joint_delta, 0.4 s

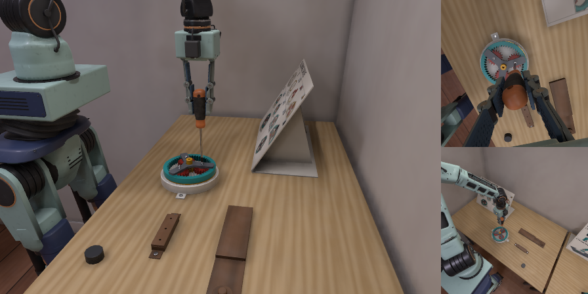R joints -66 39 -67 127 51 49 58, 399 68 220, 0 0 -100, 100 -5 0, 31. Torso joints 449. Base. Camera 600 -701 466, -17 89 -42, 98 19 -1

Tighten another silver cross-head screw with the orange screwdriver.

R568417606507391429085489 T501 B500500500
